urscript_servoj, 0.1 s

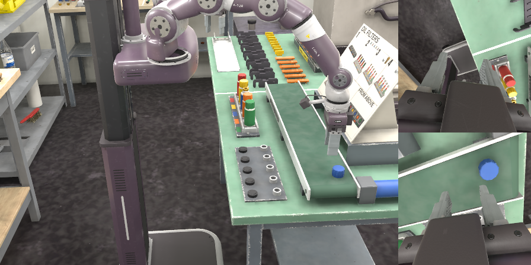R joints 20 60 23 59 1 39 -12, 525 -354 986, -1 1 -100, -15 -99 -1, 49. L joints 58 25 18 114 0 23 -1, 244 476 1112, 0 0 -100, 84 -55 0, 57. Torso joints 911. Base. Camera 112 -1519 1683, 2 88 -47, 100 -4 -4
servoj([0.3478, 1.0430, 0.4002, 1.0236, 0.0170, 0.6891, -0.2083]) # right
rq_move(122) # right
servoj([1.0039, 0.4372, 0.3113, 1.9891, 0.0003, 0.3993, -0.0109]) # left
rq_move(101) # left
set_torso([0.911])
set_base([0.000, 0.000, 0.0000])

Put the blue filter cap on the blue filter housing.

servoj([0.4050, 1.1666, 0.3169, 0.8889, -0.0006, 0.7812, -0.3827]) # right
servoj([1.0042, 0.4380, 0.3113, 1.9883, -0.0010, 0.3991, -0.0100]) # left
